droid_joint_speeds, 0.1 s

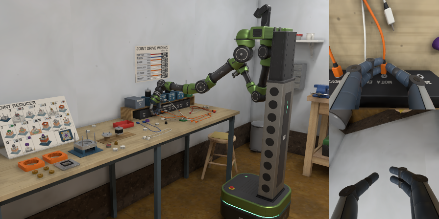R joints 23 3 138 -46 -80 -98, 492 -495 1092, 69 -41 -59, 34 91 -23, 23, tips 0 -20 145, 12 20 146, -12 20 146. L joints 14 43 50 -37 -78 -107, 711 443 855, 4 0 -100, 12 99 0, 6, tips 0 11 144, 12 -11 146, -12 -13 147. Torso joints 599. Base. Camera -833 2149 1443, 63 -74 -24, -76 -65 0

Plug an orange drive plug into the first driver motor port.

[0.00, 0.00, -0.01, 0.00, 0.00, 0.00, 0.81, 0.000, 0.000, 0.000, 0.000, 0.000, 0.000, 0.000, 0.000, 0.000, 0.00, 0.06, -0.09, 0.01, 0.04, 0.04, 1.00, 0.000, 0.000, 0.000, 0.000, 0.000, 0.000, 0.000, 0.000, 0.000, 0.001, 0.000, 0.000, 0.00]
